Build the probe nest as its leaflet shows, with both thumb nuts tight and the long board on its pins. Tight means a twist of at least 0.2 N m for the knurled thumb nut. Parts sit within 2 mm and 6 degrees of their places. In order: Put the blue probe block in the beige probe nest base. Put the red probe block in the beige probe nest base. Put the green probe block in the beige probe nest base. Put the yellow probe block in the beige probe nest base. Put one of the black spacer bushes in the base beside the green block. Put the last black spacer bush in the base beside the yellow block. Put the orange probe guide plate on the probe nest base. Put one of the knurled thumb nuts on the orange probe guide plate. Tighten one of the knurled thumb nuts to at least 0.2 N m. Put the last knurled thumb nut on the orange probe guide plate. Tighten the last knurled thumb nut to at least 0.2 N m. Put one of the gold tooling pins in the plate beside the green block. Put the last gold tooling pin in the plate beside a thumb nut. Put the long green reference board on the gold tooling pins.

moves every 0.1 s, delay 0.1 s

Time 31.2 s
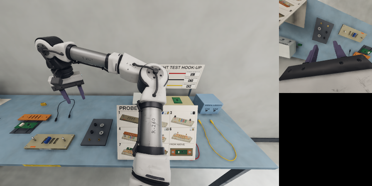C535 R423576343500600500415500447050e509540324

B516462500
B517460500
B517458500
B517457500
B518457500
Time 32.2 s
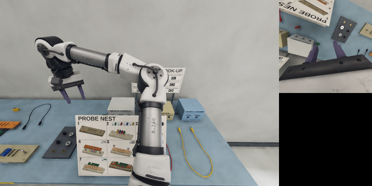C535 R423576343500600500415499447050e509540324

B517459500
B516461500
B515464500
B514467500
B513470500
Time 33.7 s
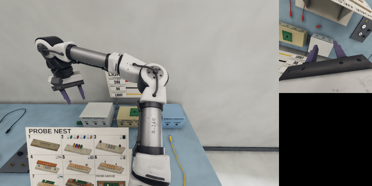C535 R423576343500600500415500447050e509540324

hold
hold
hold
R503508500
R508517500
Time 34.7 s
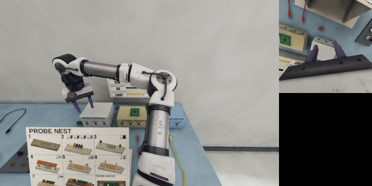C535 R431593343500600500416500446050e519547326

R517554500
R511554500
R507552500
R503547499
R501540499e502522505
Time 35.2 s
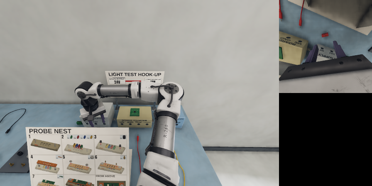C535 R439622343500600500416500446050e528560328

R500531500
R500523500
R500514500500499500500
R500508500
R500504500
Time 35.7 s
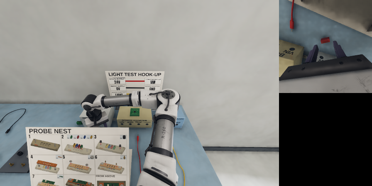C535 R439638343500600500416500445050e528568330

R500503500
hold
hold
hold
R500508500
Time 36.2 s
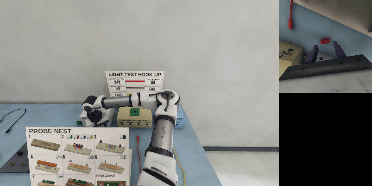C535 R439639343500600500416500445050e528568330

R500515501500499500500
R500520501
R500520500500499501500
R500516500
R501510500500500500500
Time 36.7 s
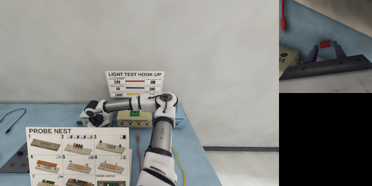C535 R439648343500600500417500444050e528572331

R500505500
R500502500
hold
R500500500500500500478
hold
hold
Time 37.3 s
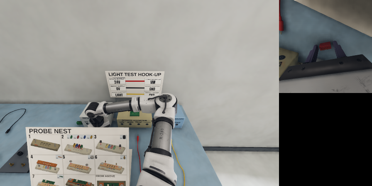C535 R439650343500600500417500444050e527574331

hold
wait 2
R500499500
R500494500500500500490
R500487500
R501479500
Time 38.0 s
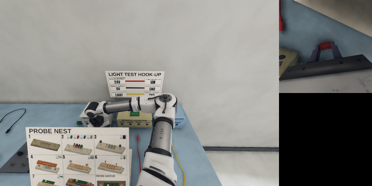C535 R439649343500600500417500444035e527573331

R500473500
R500474500
R500479500
R500486500
R500492500
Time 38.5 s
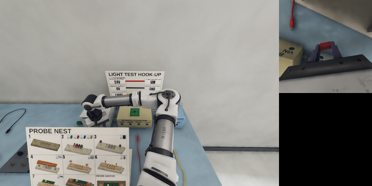C535 R439637343500600500417500444035e528567330

R500496500
hold
hold
hold
R502491500500497500500
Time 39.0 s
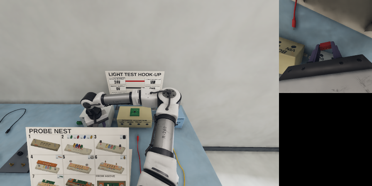C535 R439634343500600500417500444035e528566329

R504481500500494500500
R508467500500490500500
R511456500500487500500
R516447499500484500500
R521443498500481499500e517482487
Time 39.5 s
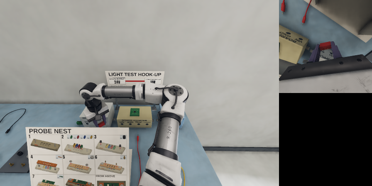C535 R443618343499600500428500431035e532560327

R529445497500480499500e521487485
R537451496499480499500
R546459495499480499500
R552466494499480499500
R555471493499481500500e540500470
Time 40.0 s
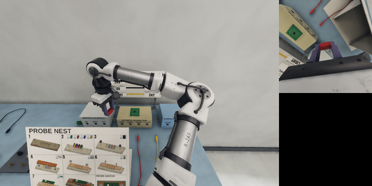C535 R463591341500600500459500409035e545553317

R556474493499482500500e539493463
R554476493499483499500e535487459
R549478493500484499500e528489462
R539482495500487499500e521497472
R531487496499490499500e515496477
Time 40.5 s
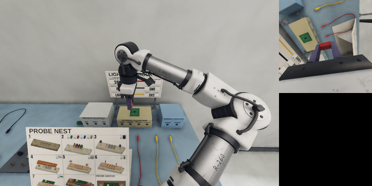C535 R491578337500600501490501401035e565550298

R521491498499493500500e509492481
R513494499500496500500e506492485
hold
hold
R500500500
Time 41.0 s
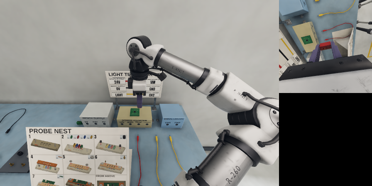C535 R499574336500600500499500400035e569547289

hold
hold
B500501500
B499503500
B499505500
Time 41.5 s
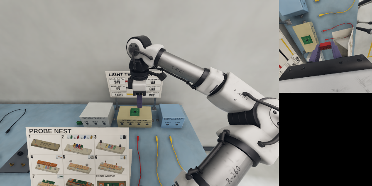C535 R499574336500600500499500400035e569547289

B499507500
B499510500
B498512500
B497513500
R500500500 B497515500
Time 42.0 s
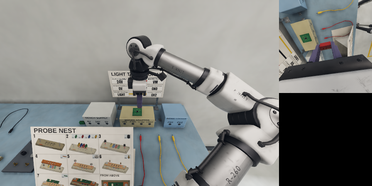C535 R499574336500600500499500400035e570547289

B497518500
B497520499
B497521499
B496523500
B495525500
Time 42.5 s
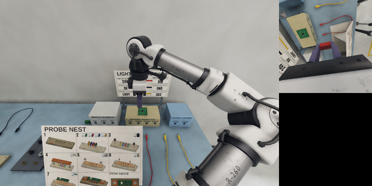C535 R499574336500600500499500400035e571547289

B495527500
B495528500
B495530500
B495532500
B495533499
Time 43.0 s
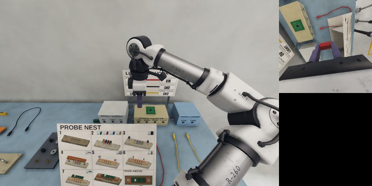C535 R499574336500600500499500400035e571547289

B494534499
B493536500
B493538500
B494539500
B494540499
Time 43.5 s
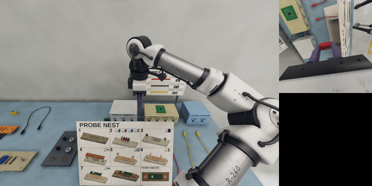C535 R499574336500600500499500400035e572547289

B493541499
B492542500
B492542500
B493543500
B493544499
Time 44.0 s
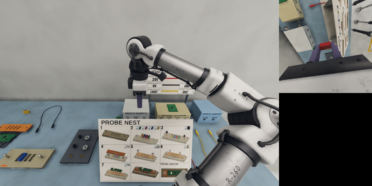C535 R499574336500600500499500400035e572547290

B492545499
B492546500
B492546500
B492546500
B492547499
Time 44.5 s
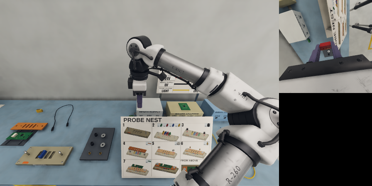C535 R499574336500600500499500400035e572547289

B492547499
B492547500
B492546500
B492546499
B492547499
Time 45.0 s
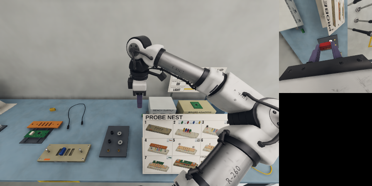C535 R499574336500600500499500400035e572547289

B492547500
B492546500
B492545500
B492544499
B493544499
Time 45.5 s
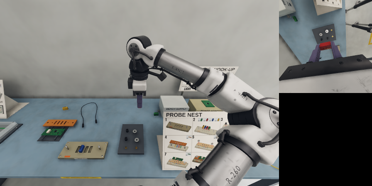C535 R499574336500600500499500400035e572547289

B493543500
B493542500
B493541500
B493540499
B493539499
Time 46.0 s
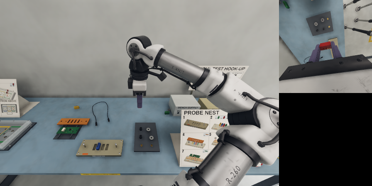C535 R499574336500600500499500400035e572547289

B493538500
B494537500
B494535500
B494534500
B494533500
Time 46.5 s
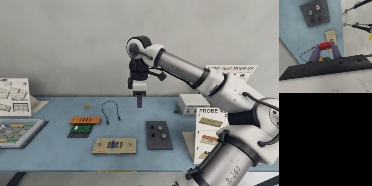C535 R499574336500600500499500400035e571547289

B495531499
B495529499
B495527500
B496526500
B496524500
